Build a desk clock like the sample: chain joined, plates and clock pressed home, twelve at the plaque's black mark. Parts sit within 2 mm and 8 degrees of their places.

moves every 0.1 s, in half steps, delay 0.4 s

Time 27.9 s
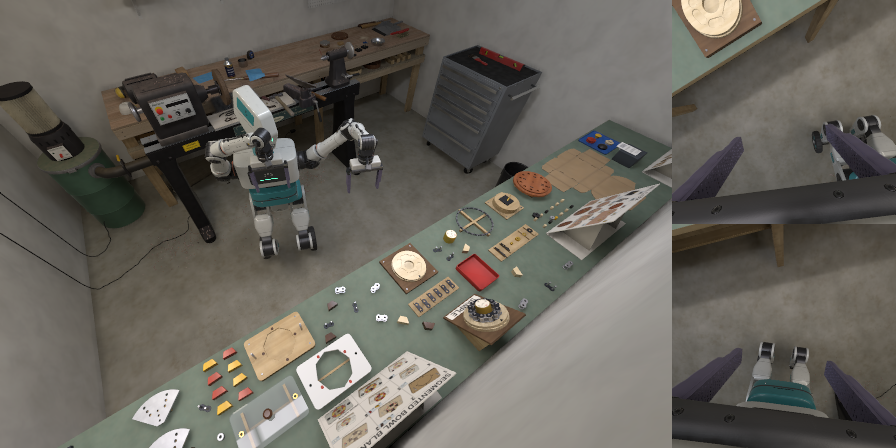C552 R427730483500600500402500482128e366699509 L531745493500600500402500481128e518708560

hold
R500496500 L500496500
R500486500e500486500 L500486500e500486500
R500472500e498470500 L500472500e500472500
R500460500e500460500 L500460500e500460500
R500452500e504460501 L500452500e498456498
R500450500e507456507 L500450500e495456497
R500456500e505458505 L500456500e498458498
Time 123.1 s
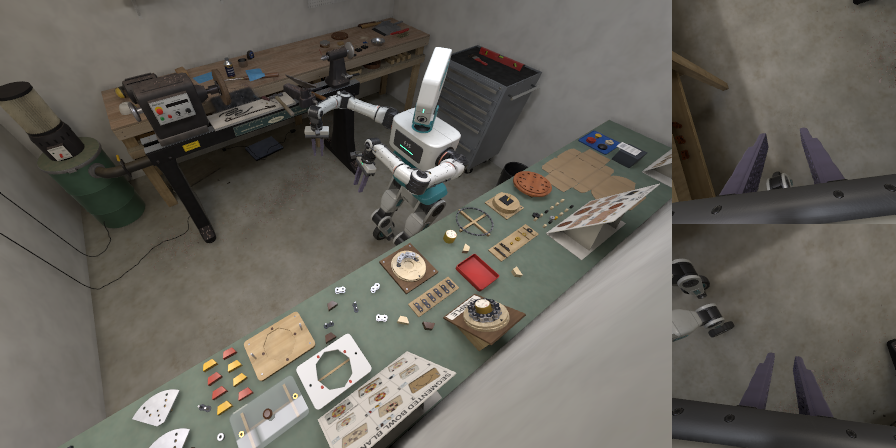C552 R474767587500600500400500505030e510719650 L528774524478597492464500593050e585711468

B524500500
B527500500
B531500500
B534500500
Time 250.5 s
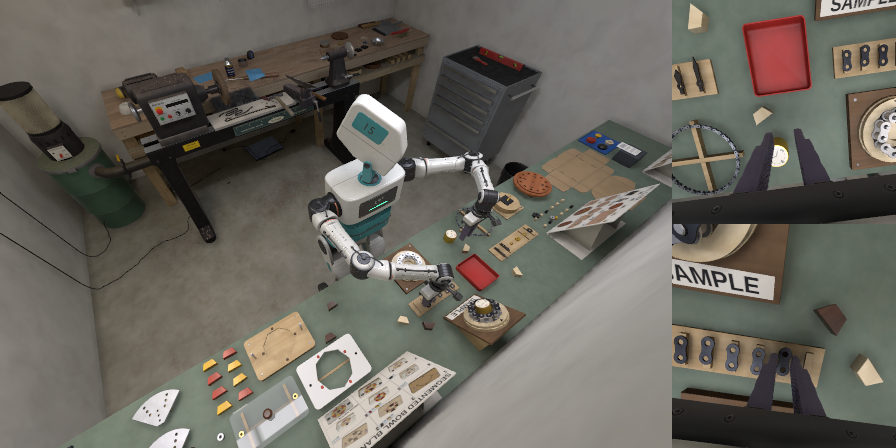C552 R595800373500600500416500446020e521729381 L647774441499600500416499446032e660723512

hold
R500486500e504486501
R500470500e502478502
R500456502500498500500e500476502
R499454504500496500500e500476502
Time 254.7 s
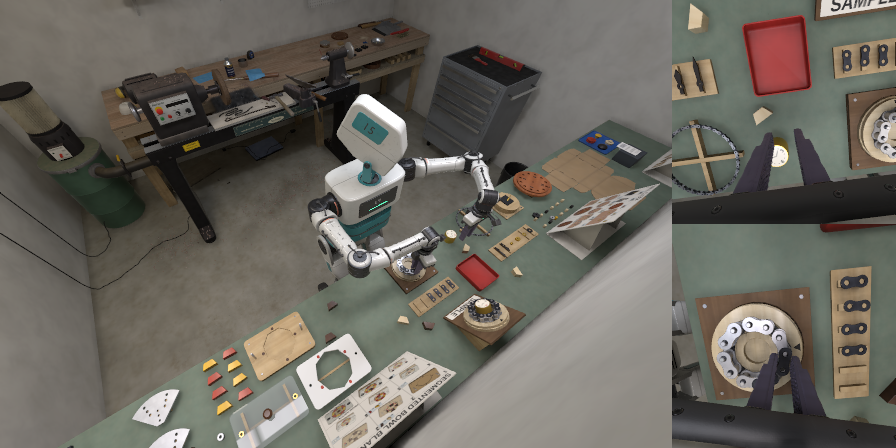C552 R587792408500600501531501405020e518724379 L647774441499600500416499446032e660723512

hold
hold
R500502500
R500504500
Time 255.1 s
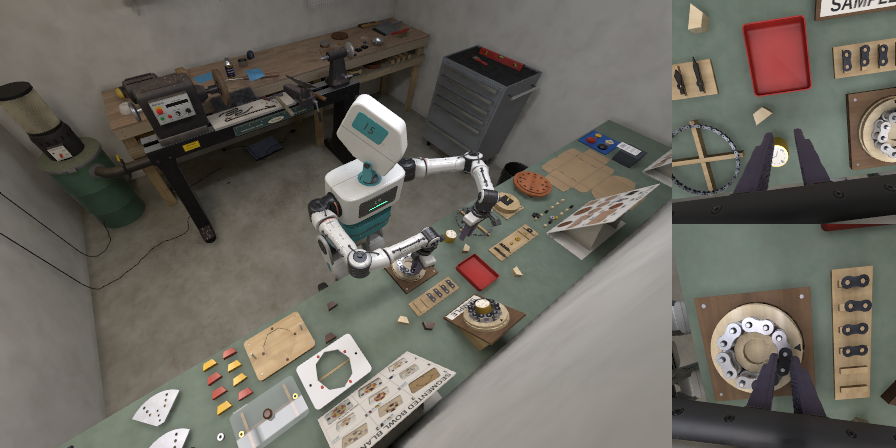C552 R587793408500600500531501405020e518724379 L647774441499600500416499446032e660723512

R500506500
R500508500
R500510500
R500514500
R500516500
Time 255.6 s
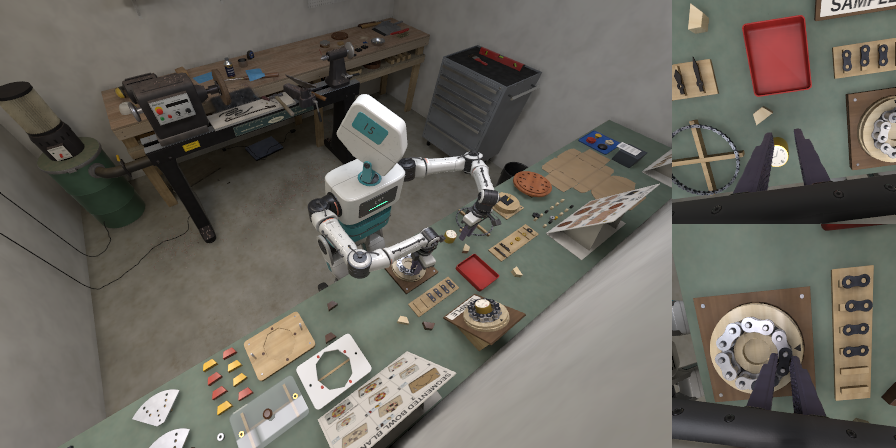C552 R587793408500600500531500405020e518725379 L647774441499600500416499446032e660723512

R500520500
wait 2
R500516500
R500510500
R500506500
R500502500
R500500500
hold
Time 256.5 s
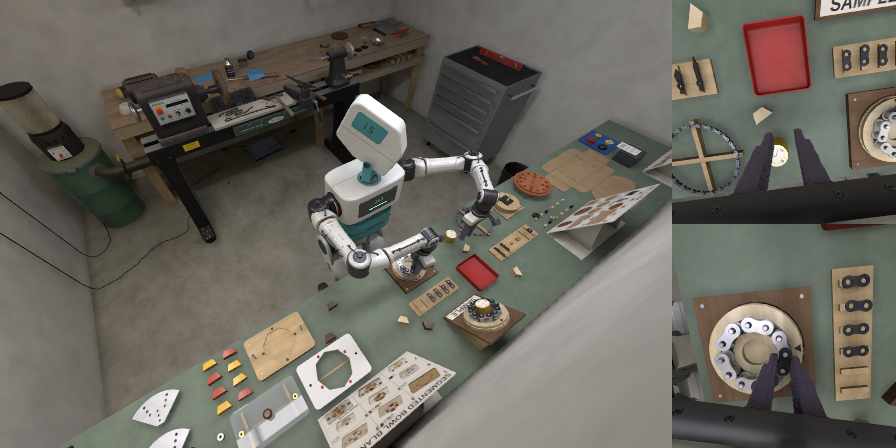C552 R587793408500600500530500405020e518725379 L647774441499600500416499446032e660723513

R500498500
hold
hold
R500496500
R500494500
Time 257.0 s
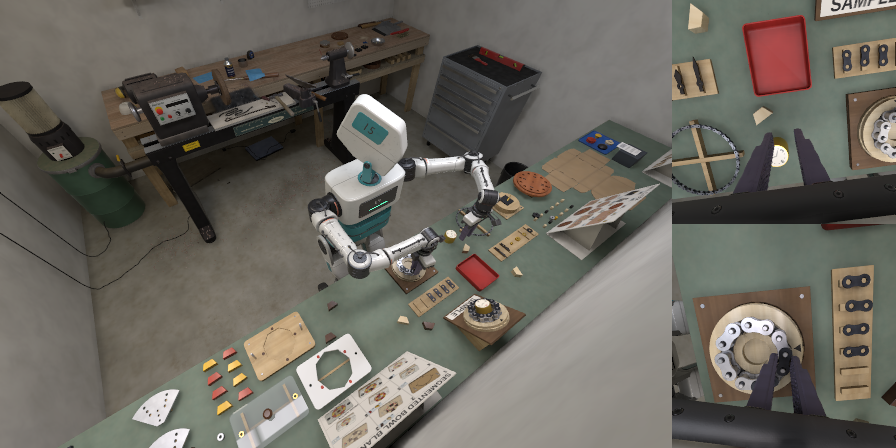C552 R587793408500600500531500405020e518725379 L647774441499600500416499446032e660723512

hold
hold
hold
R500500500
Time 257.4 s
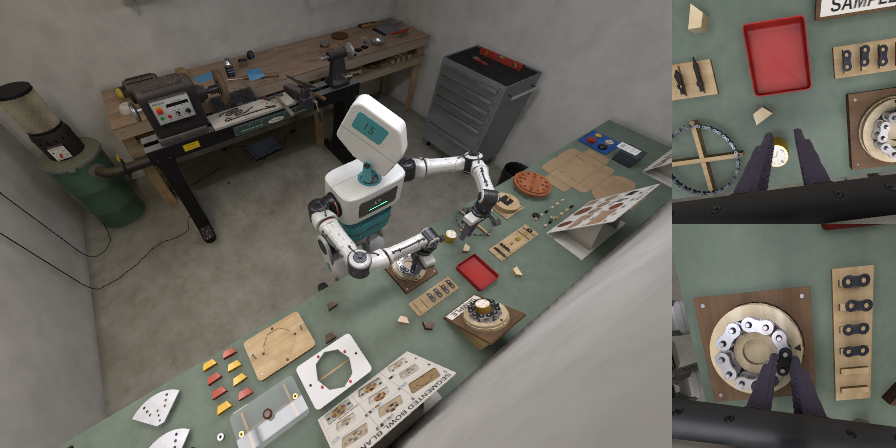C552 R587793408500600500531501405020e518725379 L647774441499600500416499446032e660723512

R500502500
R500504500
R500504500
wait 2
R500502500500500500515
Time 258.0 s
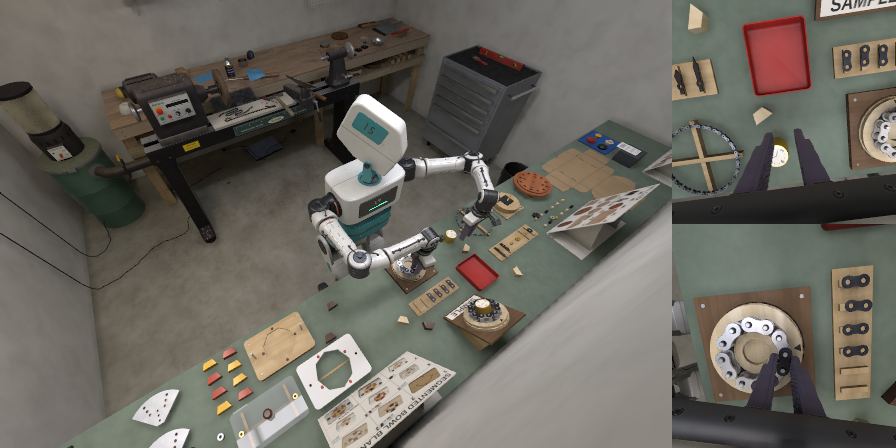C552 R587793408500600500531501405020e518725379 L647774441499600500416499446032e660723512

R500502500500500500510
hold
hold
hold
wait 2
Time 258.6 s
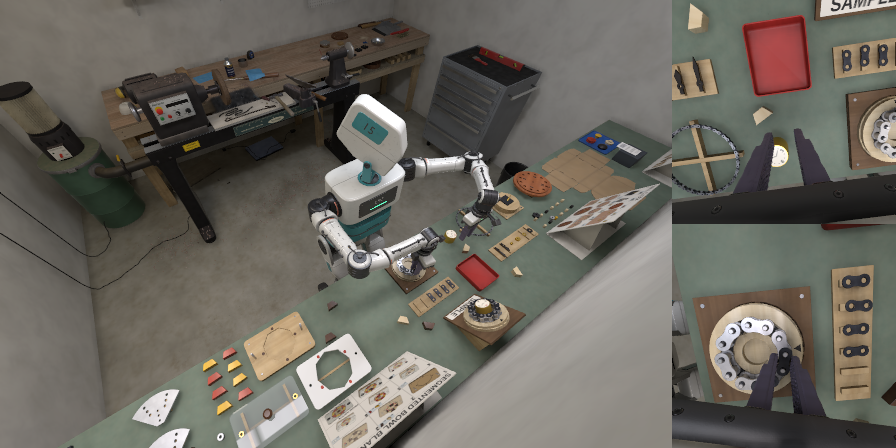C552 R587793408500600500531500405020e518725379 L647774441499600500416499446032e660723512

hold
R502486500500502500500
R502470498500504500500
R503462493500508500500
R505466489500514500500
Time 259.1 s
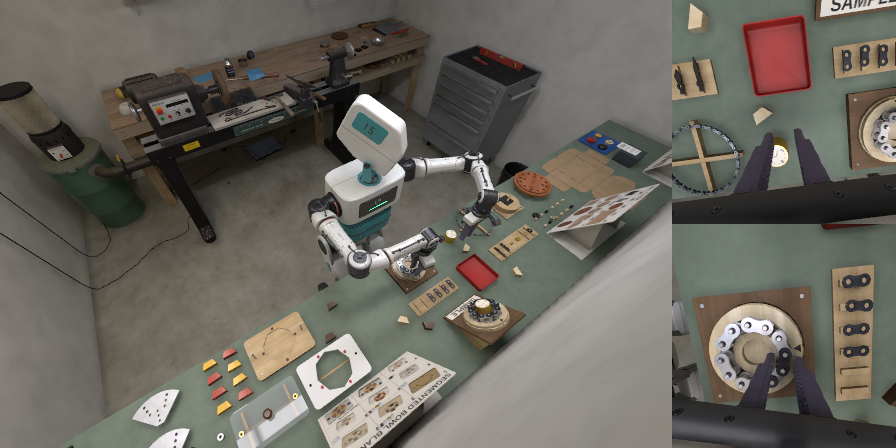C552 R587794408500600500530500405030e518725379 L647774441499600500416499446032e660723512

R510478484500522500500e503482504
R513490478500528500500
R513498476500532500500
R513502476500534500500
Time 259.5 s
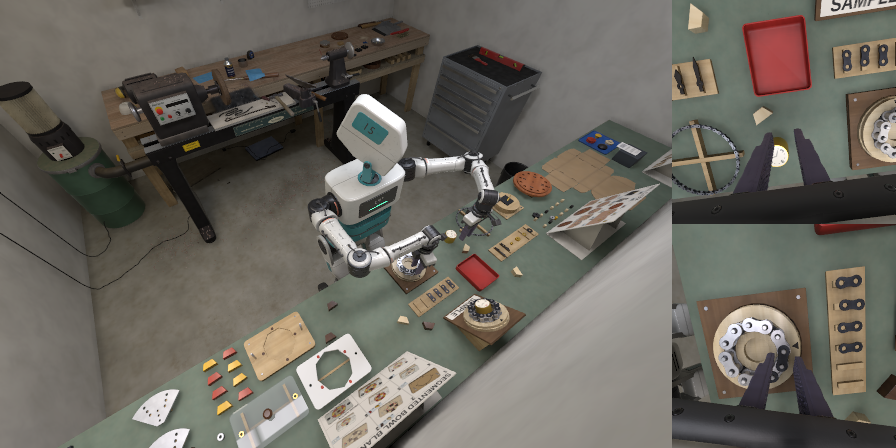C552 R588788407500600500527500404030e518723379 L647774441499600500416499446032e660723512

R513502476500534500500
R513502476500532500500
R513502476498532500500
R514502474498534500500
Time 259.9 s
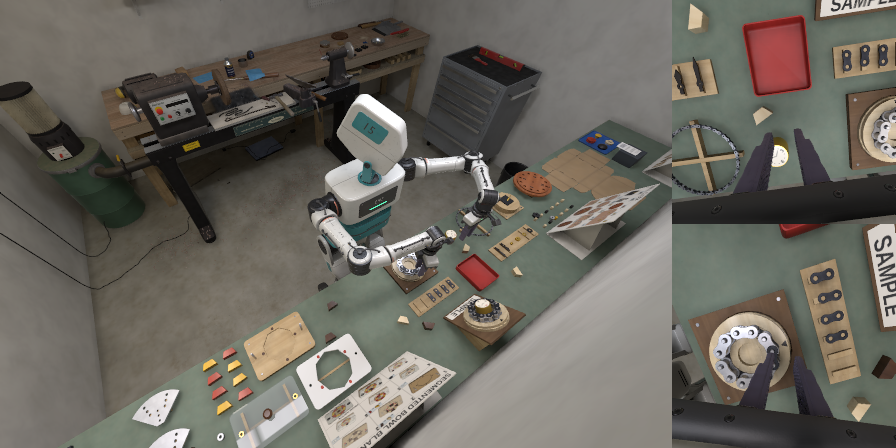C552 R590785402500600501504501400030e519721380 L647774441499600500416499446032e660722512

R514502474500534500500
R515502476500532500500
R515502476500532500500e509494507
R512500474500534500500
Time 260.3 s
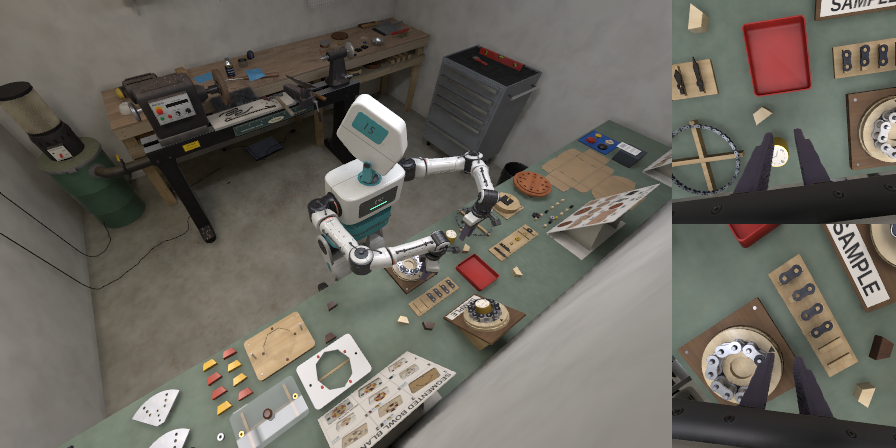C552 R593786398500600500482500402030e520721381 L647774441499600500416499446032e660722513

R512500474498534500500
R514502474498532500500
R515502476500532498500
R513502476500534498500
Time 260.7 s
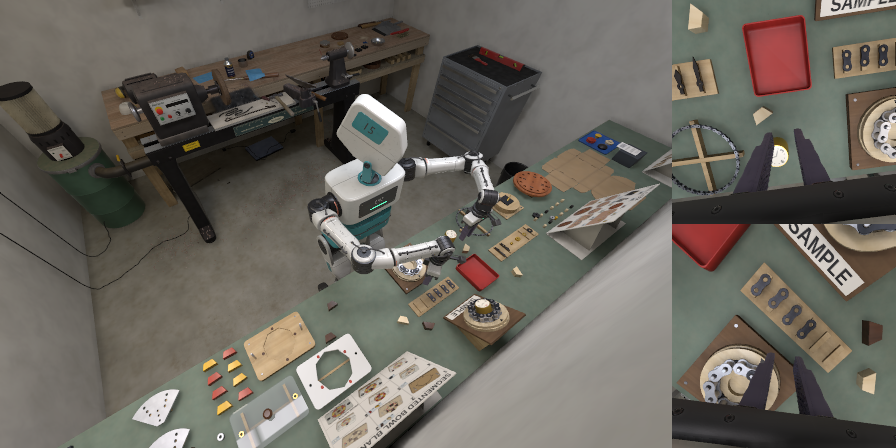C552 R596786392499600501458500409030e522721382 L647774441499600500416499446032e660722513

R513502476500534500500
R513506476500532500500
R513514478498528500500
R512526482498522500500
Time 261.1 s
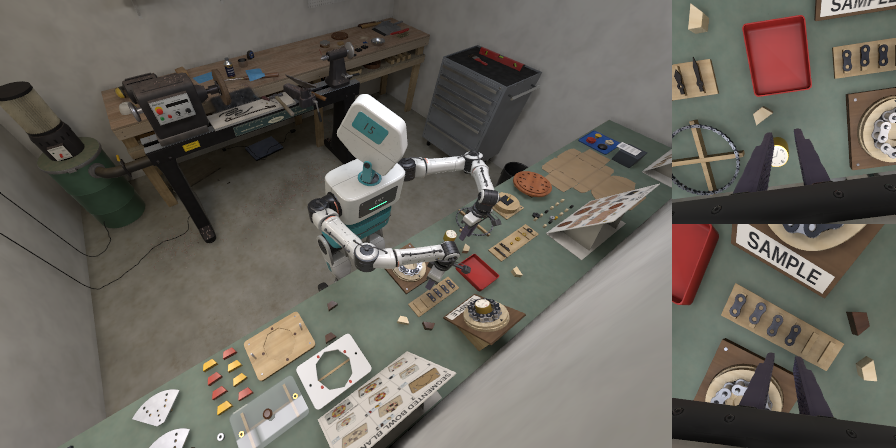C552 R599786387500600500436500423030e525721384 L647774441499600500416499446032e660722513

R507540491500514500500
R503550493500508498500
R501544496e497516496
R500532498
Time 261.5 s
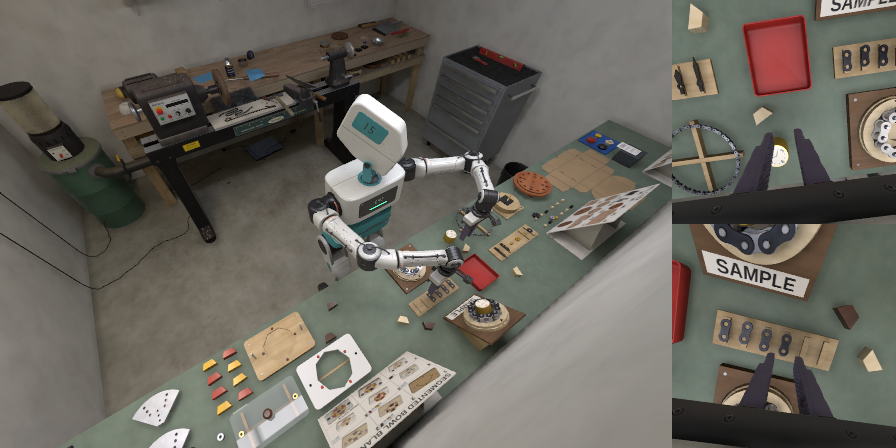C552 R602788382499600500419500441030e527722386 L647774441499600500416499446032e660722513

R500516500
hold
hold
hold
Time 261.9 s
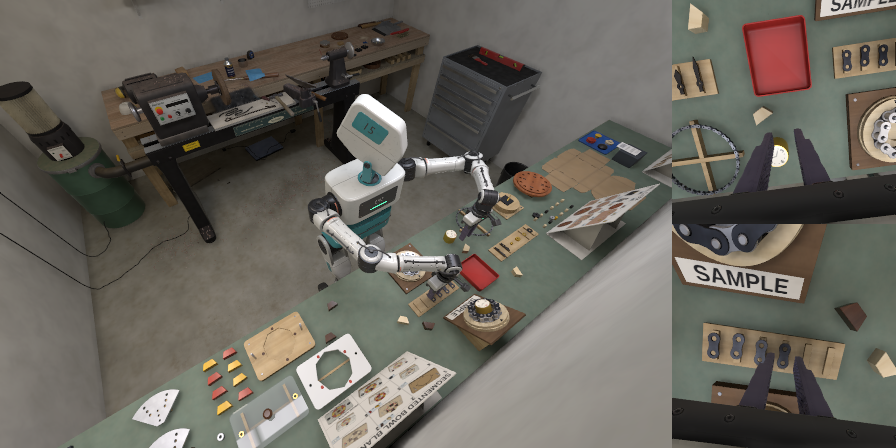C552 R603798380500600500415500447030e528727386 L647774441499600500416499446032e660723513

R500504500500502500500
R502510500
R502512500
R500512500
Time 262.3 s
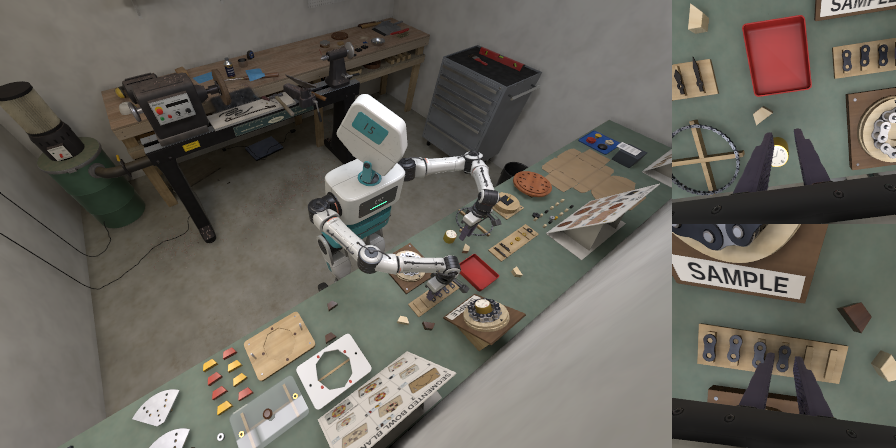C552 R603800380500600500415500447030e528728386 L647774441499600500416499446032e660722513

R500510500
R500506500
R500504500
R500504500
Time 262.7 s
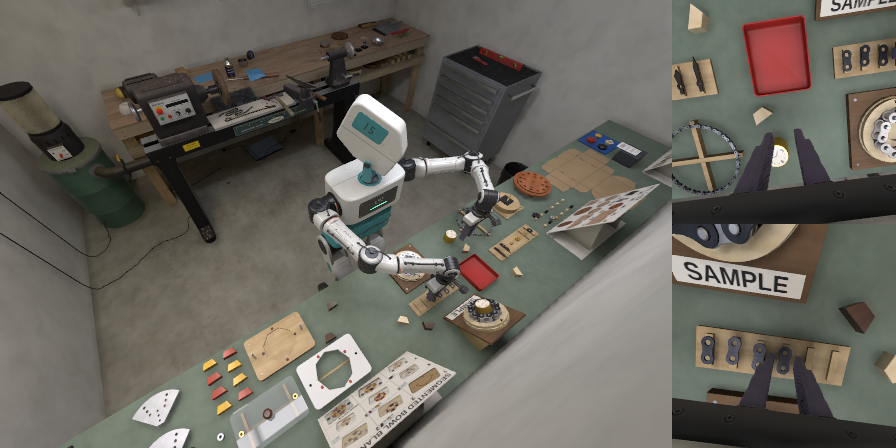C552 R603801380500600500415500448030e529729386 L647774441499600500416499446032e660722513

hold
hold
hold
R500500500500500500470
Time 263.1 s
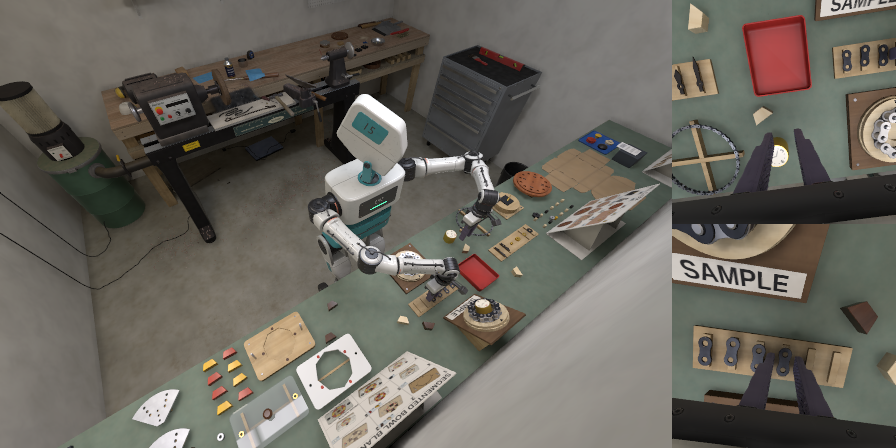C552 R603803380500600500415500448030e529730386 L647774441499600500416499446032e660722513

hold
hold
hold
hold
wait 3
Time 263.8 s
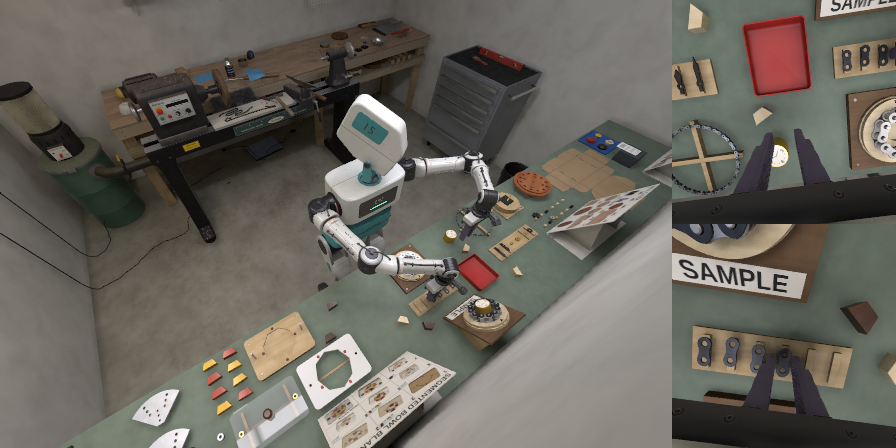C552 R603803380500600500415500448020e529730386 L647774441499600500416499446032e660722513

R500486500
R500470500
R500454500
R498446502
R495446507500504502500
R490454514500508502500
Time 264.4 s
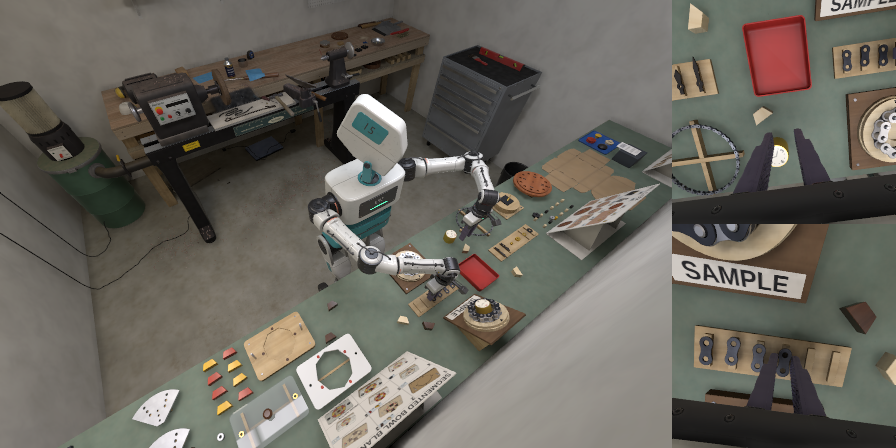C552 R603800380500600500415500448020e528729386 L647774441499600500416499446032e660722512

R482468527500514500500e480474489
R471480538500520500500e471478482
R464490546502524500500e469486480
R463496550502526502500e469490482
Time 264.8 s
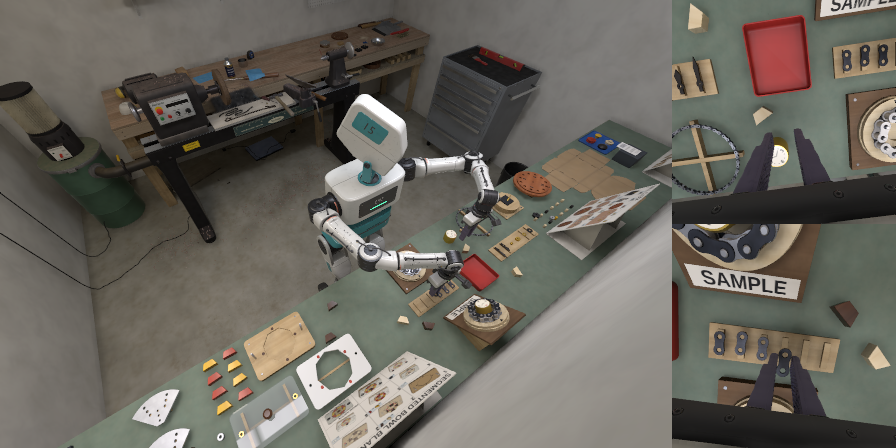C552 R602789382500600500413500450020e527723385 L647774441499600500416499446032e660723513

R461498552502526502500e474492486
R461498554502526500500e476492487
R461500552500528500500e478492489
R461496552500528502500e480490491
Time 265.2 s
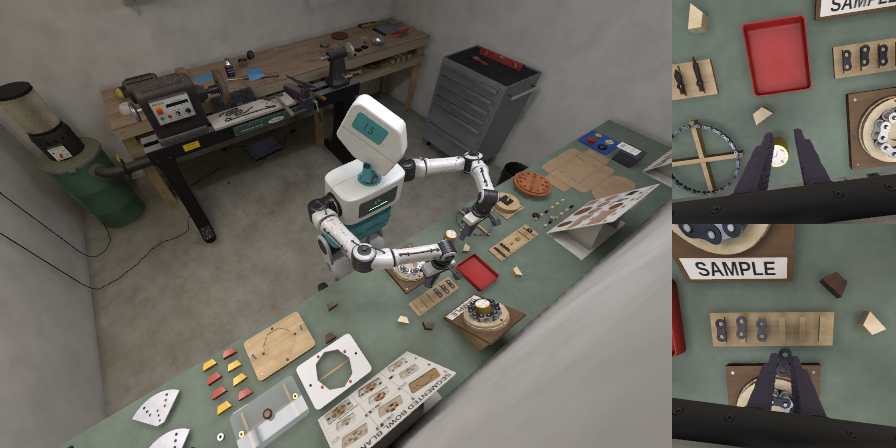C552 R595786391500600500406500466020e521719381 L647774441499600500416499446032e660723512

R461498554502528502500e485490494
R461498552502528502500
R461498552500526500500
R463496552500526500500
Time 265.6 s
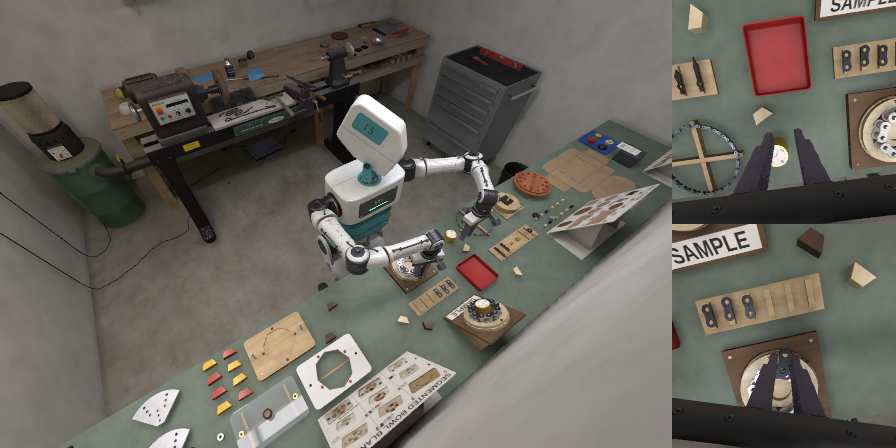C552 R587786401500600499401500484020e516718379 L647773441499600500416499446032e660723512

R465500550502526502500
R468506543502524502500
R476516532500518500500
R487524520500510500500
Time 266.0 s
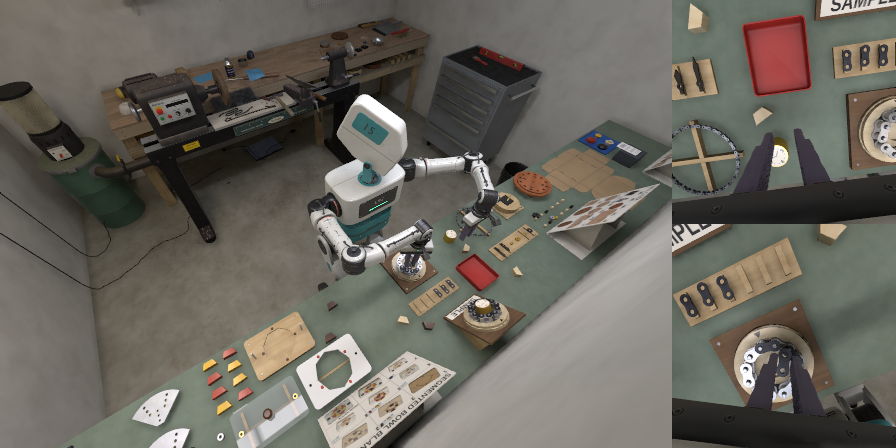C552 R578785414501600499400501507020e512715378 L647774441499600500416499446032e660723512

R494526513
R497520507502502500500
R498510502
hold
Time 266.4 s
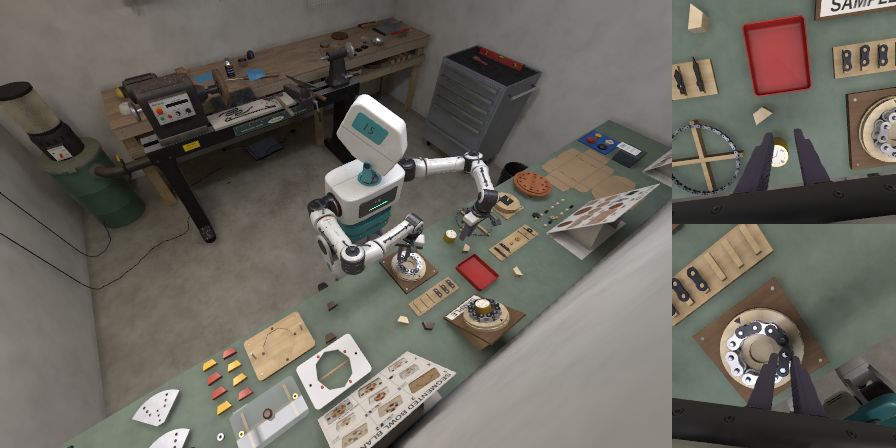C552 R573787421500600499402500520020e512714378 L647774441499600500416499446032e660723512

hold
R500504498
R500506498498500500500
R500506500
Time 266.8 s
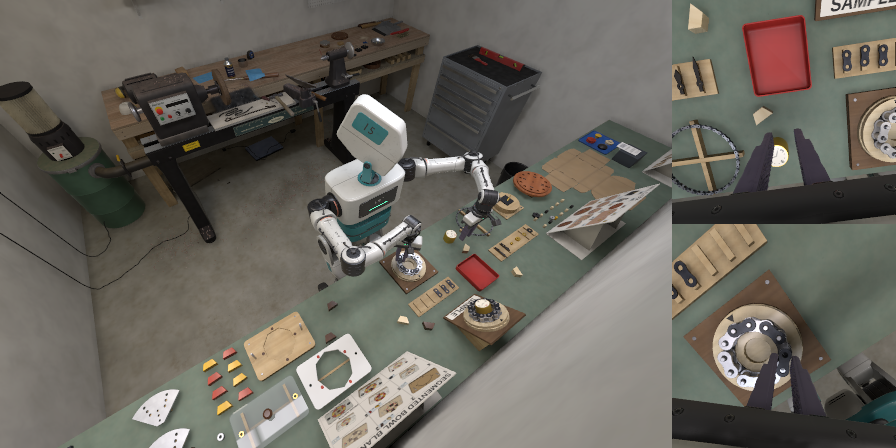C552 R572791423500600500402500521020e512717377 L647774441499600500416499446032e660723512

R502504500
hold
R500504500
R500504500
R500506500
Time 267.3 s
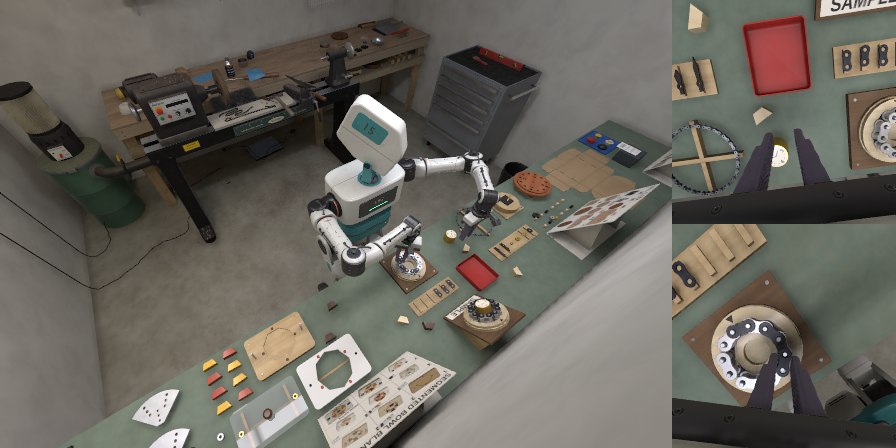C552 R572792422500600500402500521020e513717377 L647774441499600500416499446032e660723512

hold
hold
hold
R500502500
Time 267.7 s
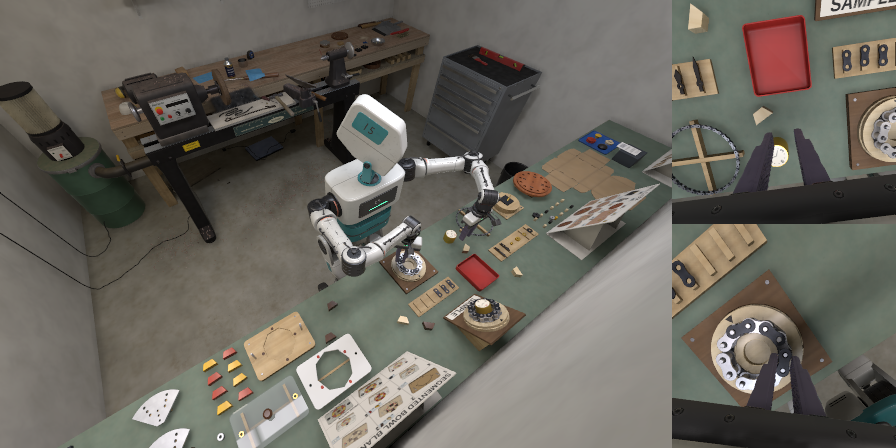C552 R573793422500600500402500521020e513717377 L647774441499600500416499446032e660723512

R500504500
R500506500
R500508500
R500512500
R500516500
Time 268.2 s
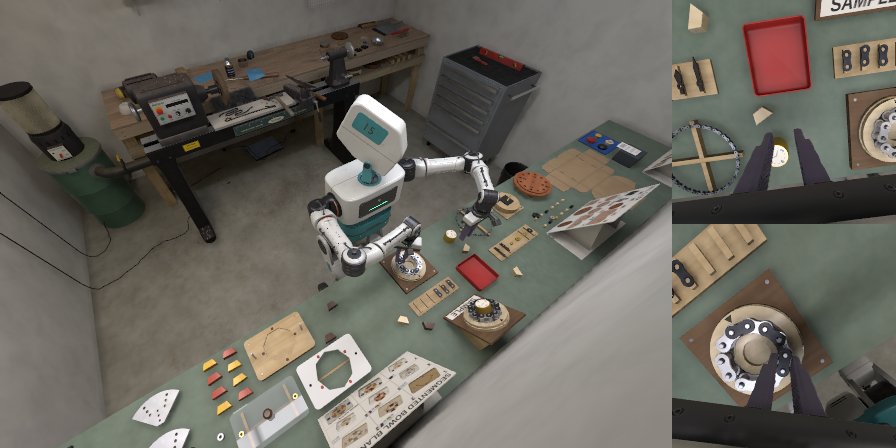C552 R573793422500600500402500521020e513718377 L647774441499600500416499446032e660723512

R500518500
R500522500
hold
hold
R500516500
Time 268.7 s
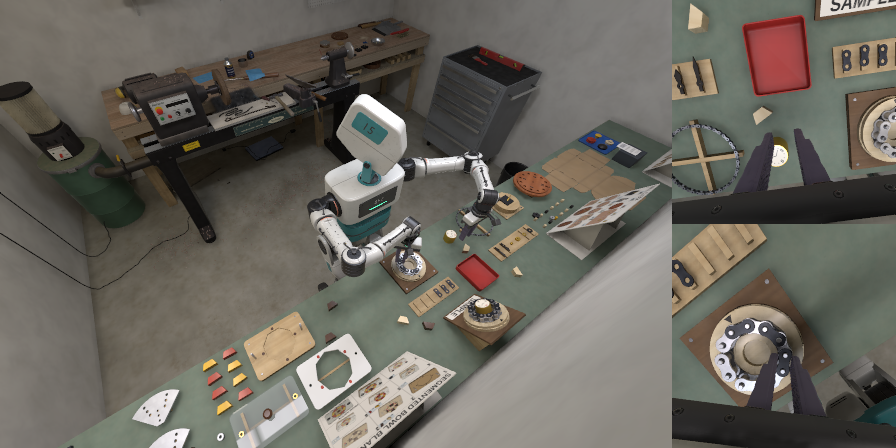C552 R573793422500600500402500521020e513718377 L647774441499600500416499446032e660723512

R500512500
R500508500
R500504500
R500502500
R500500500
R500498500
R500498500
R500498500
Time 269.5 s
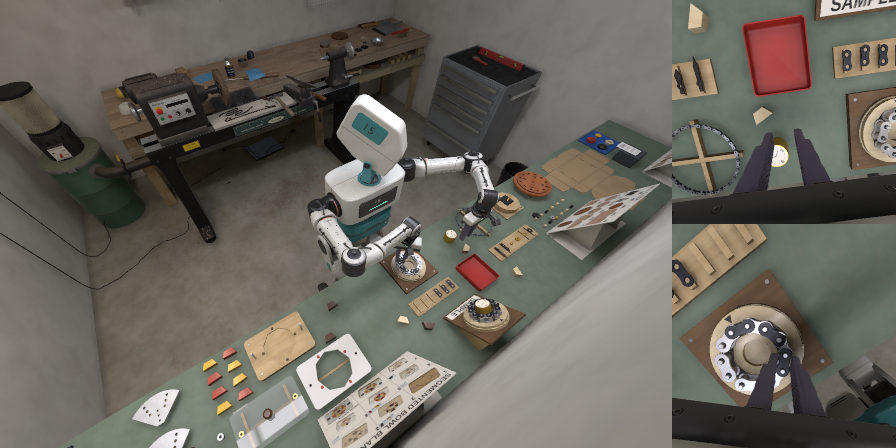C552 R573793422500600500402500521020e513718377 L647774441499600500416499446032e660723512

hold
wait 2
R500498500
R500494500e500490502
R500492500
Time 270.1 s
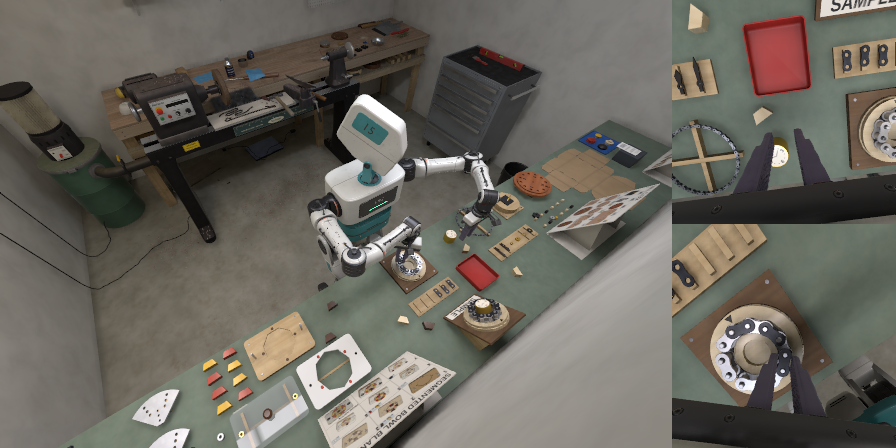C552 R573793422500600500402500521020e513718377 L647774441499600500416499446032e660723512

R500494500
hold
hold
hold
R500502500
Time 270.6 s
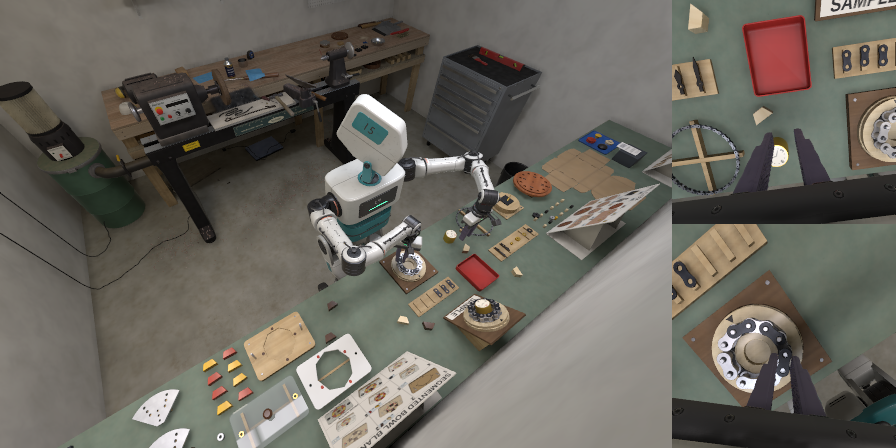C552 R573792422500600499402500521020e513716378 L647774441499600500416499446032e660723512

R500504500
R500506500
R500506500
R500506500
R500506500
R500504500
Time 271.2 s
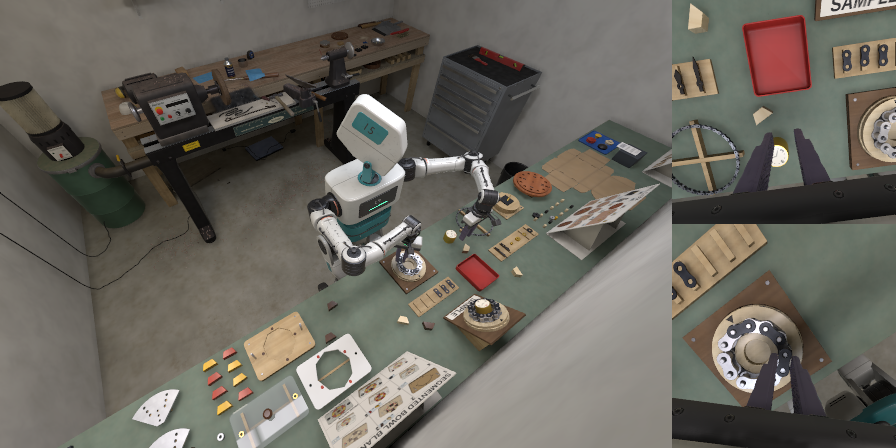C552 R573792422500600500402500521020e513717378 L647774441499600500416499446032e660723512

R500502500
hold
hold
R500500500500500500515
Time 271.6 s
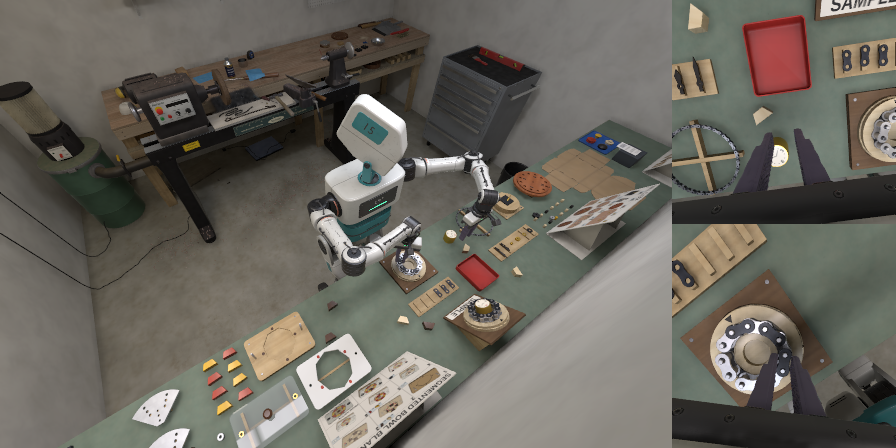C552 R573793422500600500402500521020e513717377 L647774441499600500416499446032e660723512

R500500500500500500505
hold
hold
hold
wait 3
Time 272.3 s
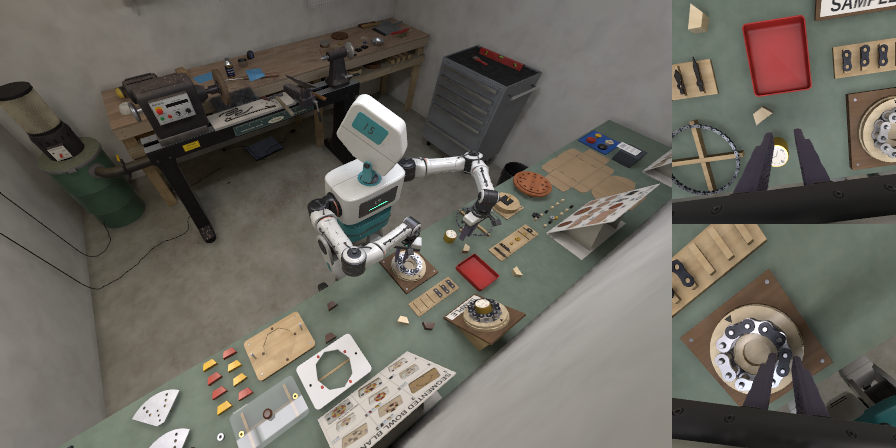C552 R573793422500600500402500521025e513717377 L647774441499600500416499446032e660723512

R500500500500500500475
hold
hold
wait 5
R500502500
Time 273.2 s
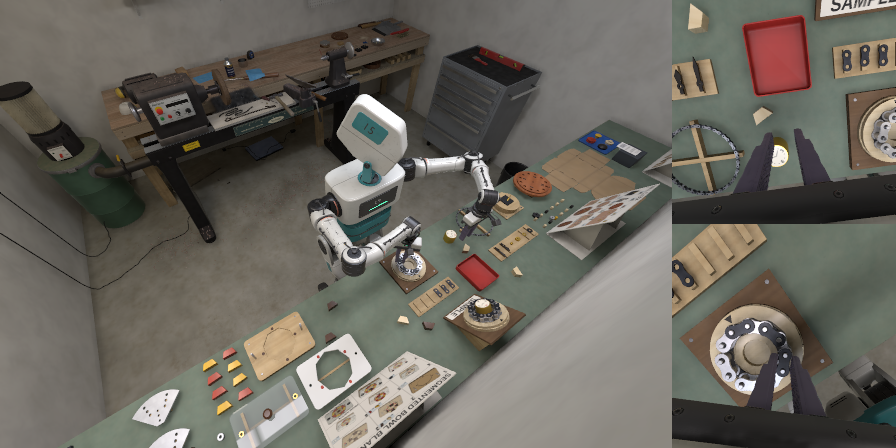C552 R573793422500600500402500521020e513717377 L647774441499600500416499446032e660723512

R500504500
R500506500
R500510500
R500512500
R500516500
R500520500
R500522500
R500524500
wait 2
R500518500
R500512500
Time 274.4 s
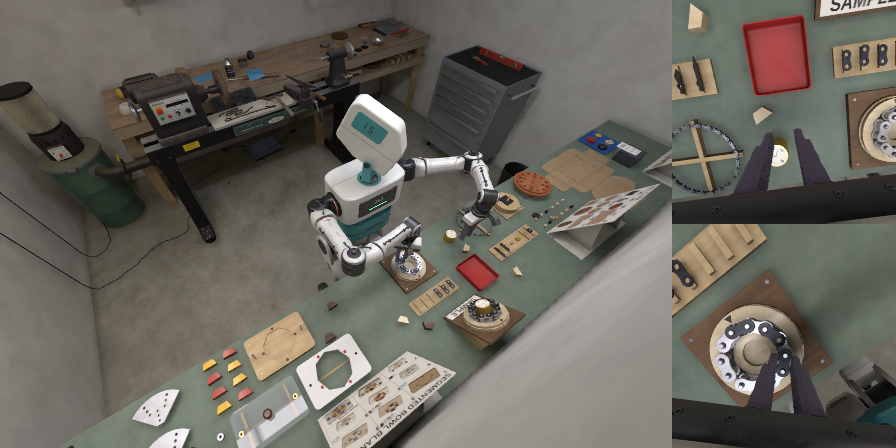C552 R573793422500600500402500521020e513717377 L647774441499600500416499446032e660723512

R500508500
R500504500
R500502500
R500500500
R500498500
R500498500
hold
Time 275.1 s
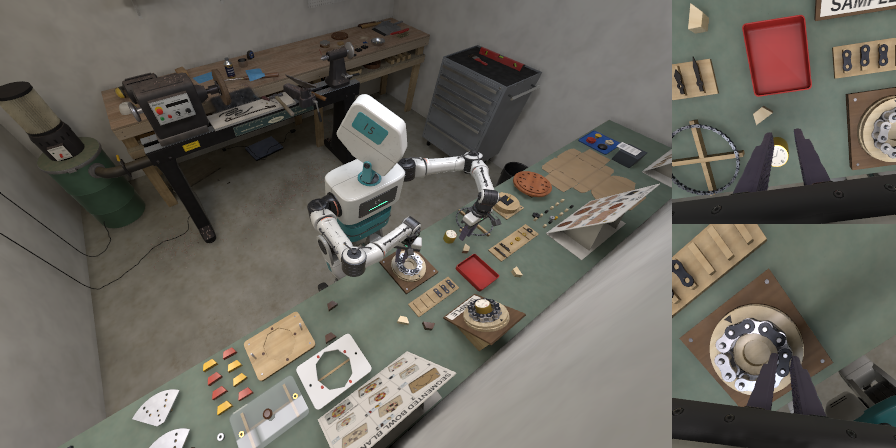C552 R573793422500600500402500521020e513717377 L647774441499600500416499446032e660723512

hold
hold
R500500500500500500515
R500500500500500500505
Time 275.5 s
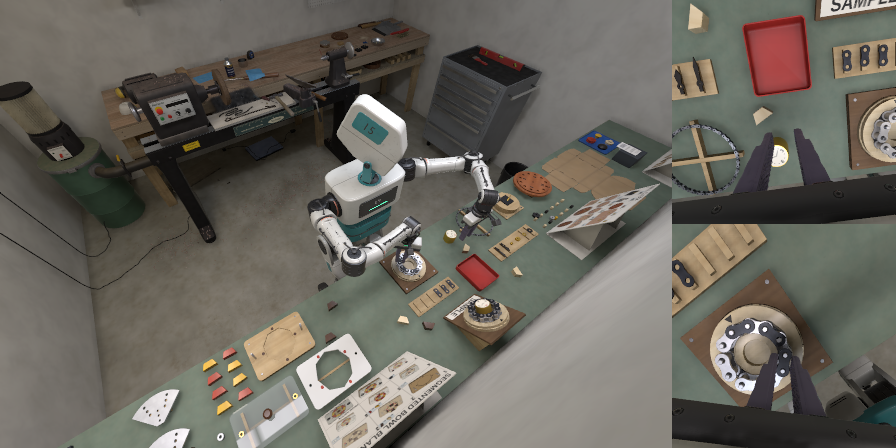C552 R573793422500600500402500521020e513717377 L647774441499600500416499446032e660723512

hold
hold
hold
hold
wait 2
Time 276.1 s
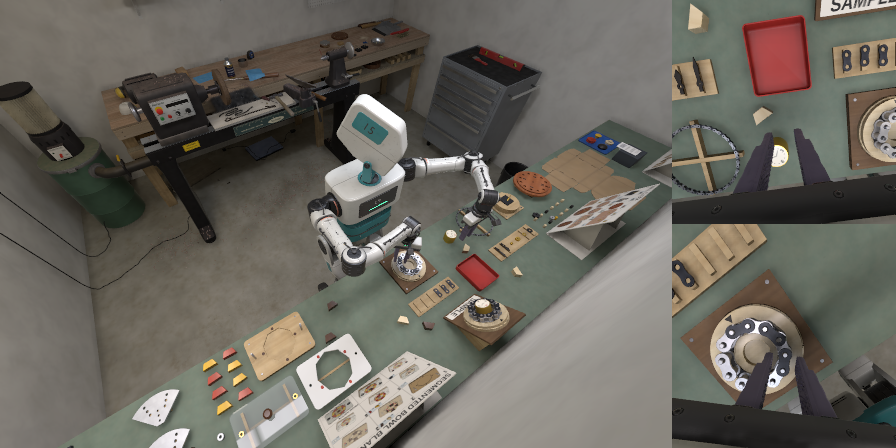C552 R573793422500600500402500521033e513717377 L647774441499600500416499446032e660723512

R500500500500500500475
hold
hold
hold
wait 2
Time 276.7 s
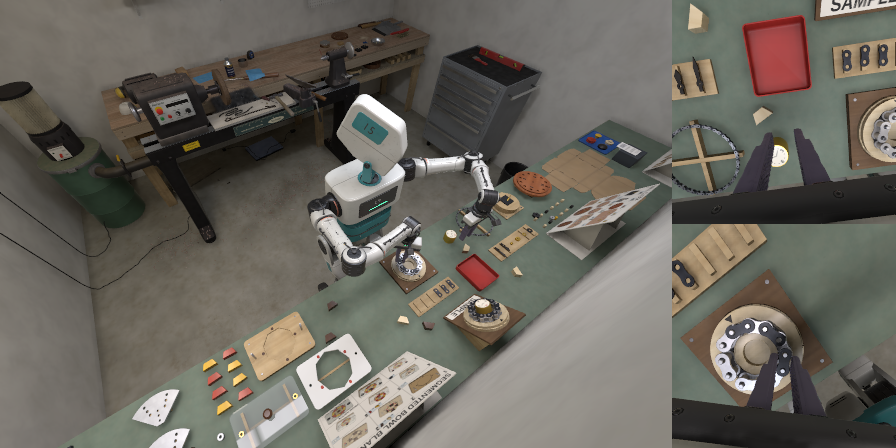C552 R573793422500600500402500521020e513717377 L647774441499600500416499446032e660723512

hold
R500502500
R500504500
R500508500
R500510500
R500514500
R500516500
R500520500
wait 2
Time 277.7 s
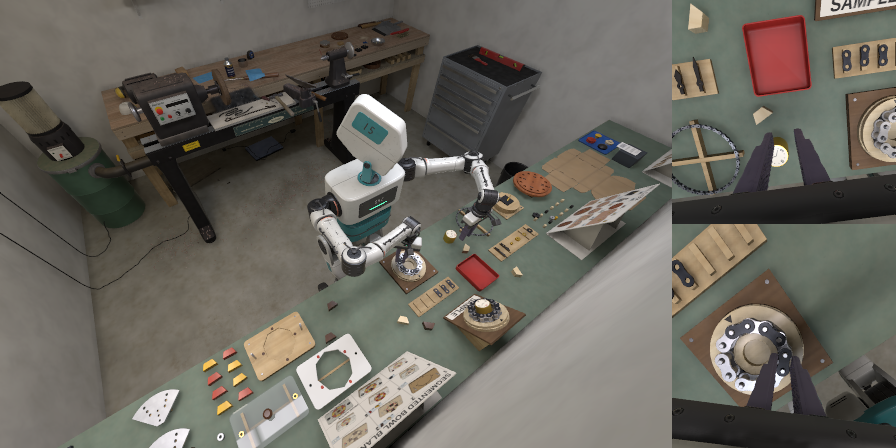C552 R573793422500600499402500521020e513717377 L647774441499600500416499446032e660723512

R500514500
R500508500
R500504500
R500502500
R500500500
R500498500
R500496500
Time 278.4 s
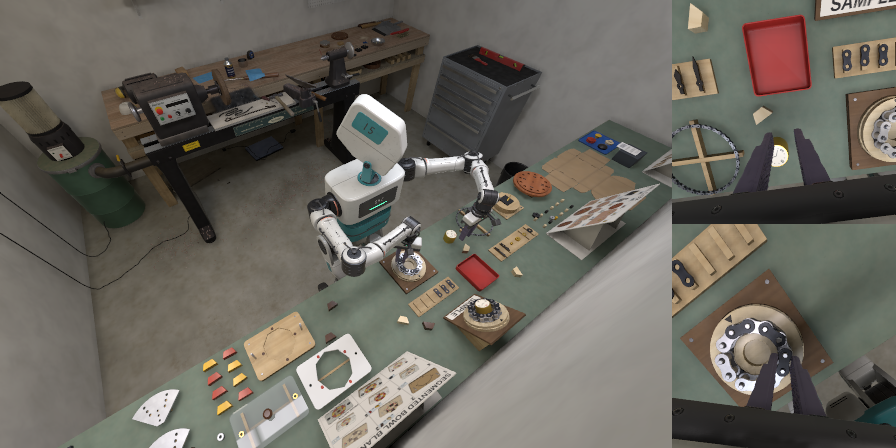C552 R573793422500600499402500521020e513718377 L647774441499600500416499446032e660723513

hold
R500496500
hold
hold
hold
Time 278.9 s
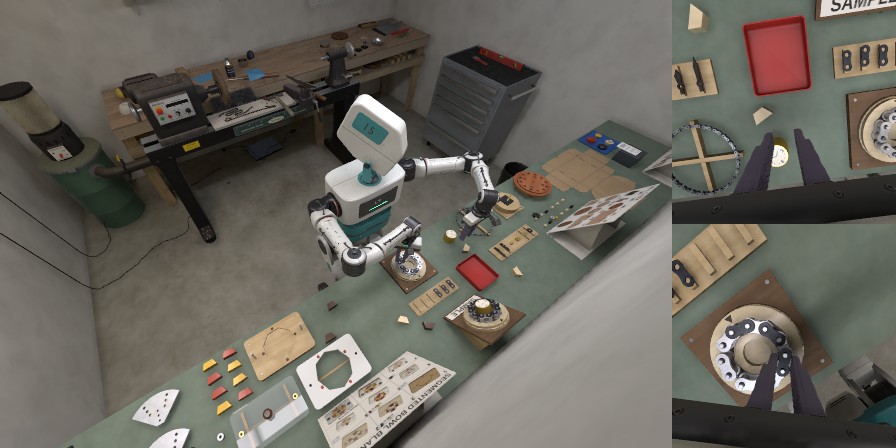C552 R573793422500600500402500521020e513717377 L647774441499600500416499446032e660723512

hold
hold
hold
R500496500
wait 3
R500500500
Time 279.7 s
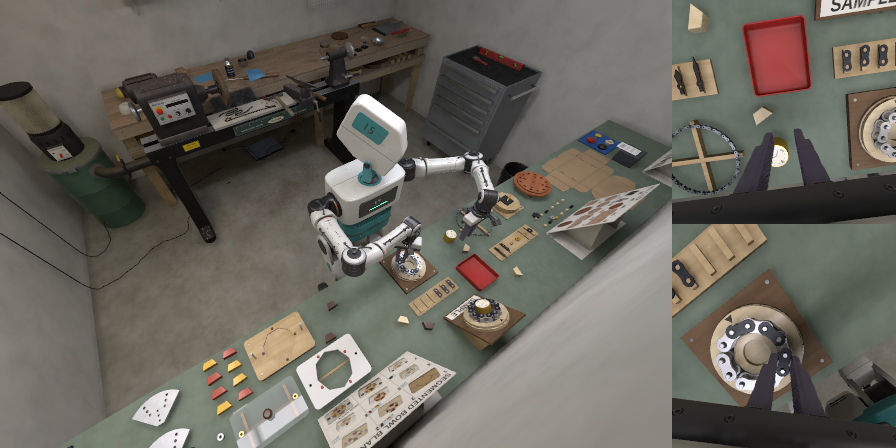C552 R573793422500600500402500521020e513717377 L647774441499600500416499446032e660723512

hold
R500502500
R500504500
hold
